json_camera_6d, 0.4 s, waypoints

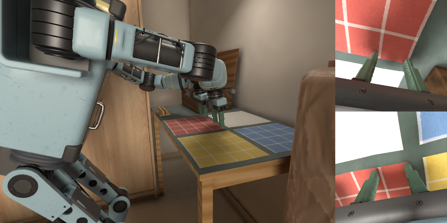R 244 48 846, 19 94 27, 24 22 -95, 50. L 204 12 1003, 20 94 27, -23 -22 95, 50. Base. Camera 1073, -6 -97 -24
{"right": {"position": [0.244, 0.048, 0.846], "rotation": [0.952, -0.247, 0.180, 0.236, 0.222, -0.946], "gripper": 0.050}, "left": {"position": [0.204, 0.012, 1.003], "rotation": [-0.952, 0.249, -0.177, -0.234, -0.224, 0.946], "gripper": 0.050}, "base": [0.000, 0.000, 0.000]}

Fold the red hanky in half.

{"right": {"position": [0.245, 0.060, 0.850], "rotation": [0.952, -0.247, 0.180, 0.237, 0.222, -0.946], "gripper": 0.050}, "left": {"position": [0.205, 0.023, 1.006], "rotation": [-0.952, 0.249, -0.177, -0.234, -0.224, 0.946], "gripper": 0.050}, "base": [0.000, 0.000, 0.000]}
